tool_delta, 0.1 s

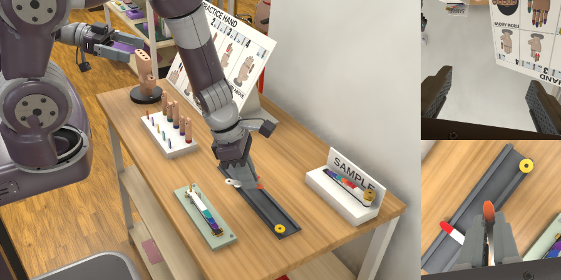R 89 590 653, 37 92 -10, -24 -1 -97, 13. L -210 441 1017, 96 18 -21, 21 3 98, 94. Base. Camera 668, 0 59 81, 100 0 0

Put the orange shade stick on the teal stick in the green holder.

R487503494493500517493 L500500500500500500500 B500500500
